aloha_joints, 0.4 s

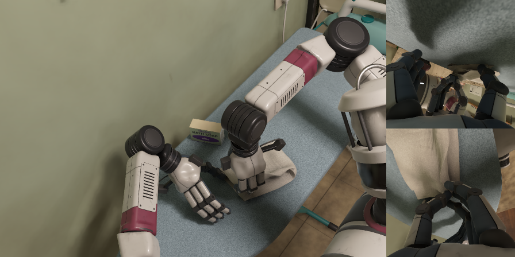R joints 139 18 86 106 -69 -88 -66, 525 -3 931, 0 0 -100, -89 46 0, 0, tips 0 -7 146, 23 -3 145, 0 10 149, -23 -4 145. L joints 114 22 101 74 -50 -106 -167, 568 50 909, -64 -30 -70, 59 -78 -21, 110, tips 0 65 145, 23 -63 147, 0 -63 147, -23 -63 147. Torso joints 69. Camera 191 434 1796, 49 -43 -76, -75 -65 -11
[1.984, 0.386, 1.768, 1.283, -0.877, -1.855, -2.917, 0.88, 0.000, 0.065, 0.145, 0.023, -0.063, 0.147, 0.000, -0.063, 0.147, -0.023, -0.063, 0.147, 2.432, 0.313, 1.506, 1.850, -1.206, -1.528, -1.145, 0.00, 0.000, -0.007, 0.146, 0.023, -0.003, 0.145, 0.000, 0.010, 0.149, -0.023, -0.004, 0.145, 0.069]

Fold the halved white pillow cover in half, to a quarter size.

[1.983, 0.381, 1.763, 1.274, -0.878, -1.859, -2.913, 0.89, 0.000, 0.067, 0.145, 0.023, -0.063, 0.146, 0.000, -0.063, 0.147, -0.023, -0.063, 0.147, 2.422, 0.299, 1.516, 1.849, -1.205, -1.537, -1.173, 0.00, 0.000, 0.004, 0.140, 0.023, -0.003, 0.145, 0.000, 0.000, 0.145, -0.023, -0.004, 0.145, 0.069]
